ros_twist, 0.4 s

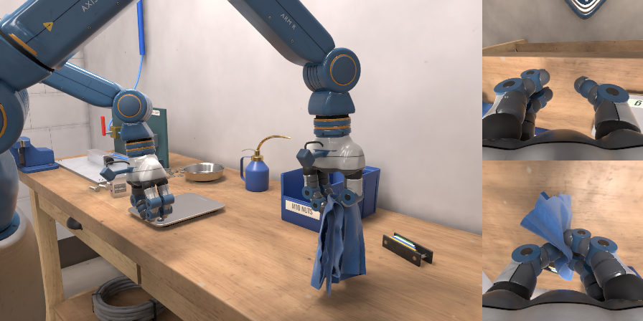R 163 -672 162, -6 -6 -100, 71 70 -8, 0, tips 0 -8 111, 16 9 114, -16 9 114. L 304 -318 95, -15 -15 -98, 69 69 -21, 30, tips 0 27 116, 15 -26 117, -15 -25 117. Camera -481 -541 385, 97 4 -23, 4 -100 0

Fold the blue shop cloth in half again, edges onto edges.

right_twist: {linear: {x: 0.000, y: 0.000, z: 0.000}, angular: {x: 0.00, y: 0.00, z: 0.00}}
right_gripper: {position: 0.000}
right_thumb: {thumb_x: 0.000, thumb_y: 0.000, thumb_z: 0.000}
right_index: {index_x: 0.000, index_y: 0.000, index_z: 0.000}
right_middle: {middle_x: 0.000, middle_y: 0.000, middle_z: 0.000}
left_twist: {linear: {x: 0.000, y: 0.000, z: 0.000}, angular: {x: 0.00, y: 0.00, z: 0.00}}
left_gripper: {position: 0.030}
left_thumb: {thumb_x: 0.000, thumb_y: 0.000, thumb_z: 0.000}
left_index: {index_x: 0.000, index_y: 0.000, index_z: 0.000}
left_middle: {middle_x: 0.000, middle_y: 0.000, middle_z: 0.000}
